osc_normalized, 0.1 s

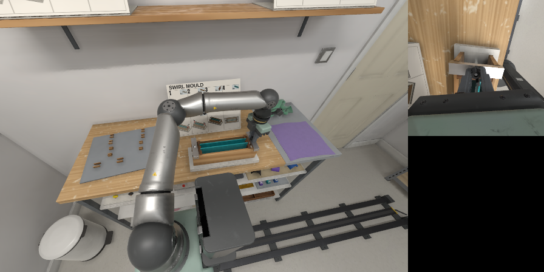R -400 -351 986, 0 0 -100, -18 98 0, 17. Base. Head -100 48. Camera -81 73 1525, -12 -66 -74, -98 17 0

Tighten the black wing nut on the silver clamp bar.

[0.000, 0.000, 0.000, 0.000, 0.000, -0.011, 1.00, 0.000, 0.000, 0.000, 0.000, 0.000]
